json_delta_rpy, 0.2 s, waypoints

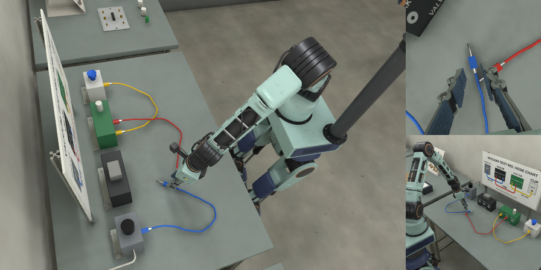R 507 138 68, 29 -18 -94, -53 -85 -1, 30. Camera 642 589 1061, -24 -52 -82, -96 24 13

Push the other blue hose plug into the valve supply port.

{"arm": {"position": {"x": 4.3, "y": -0.9, "z": -14.0}}}
